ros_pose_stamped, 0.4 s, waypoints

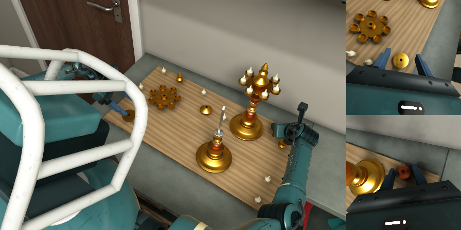R 721 -244 36, 61 36 -71, 51 -86 0, 46. L 480 261 78, 19 -69 -70, -96 -27 0, 66. Base. Camera -52 -268 927, 53 33 -78, 53 -85 0
right_pose: {position: {x: 0.7206, y: -0.2439, z: 0.0357}, orientation: {x: -0.892, y: -0.242, z: -0.369, w: 0.100}}
right_gripper: {position: 0.0464}
left_pose: {position: {x: 0.4795, y: 0.2605, z: 0.0780}, orientation: {x: 0.734, y: -0.559, z: 0.307, w: 0.234}}
left_gripper: {position: 0.0662}
base: {forward: 0.0000, left: 0.0000, turn_left: 0.000}

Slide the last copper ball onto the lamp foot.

right_pose: {position: {x: 0.7206, y: -0.2439, z: 0.0297}, orientation: {x: -0.891, y: -0.244, z: -0.369, w: 0.101}}
left_pose: {position: {x: 0.4801, y: 0.2598, z: 0.0780}, orientation: {x: 0.735, y: -0.558, z: 0.306, w: 0.233}}
base: {forward: -0.0004, left: 0.0009, turn_left: 0.000}
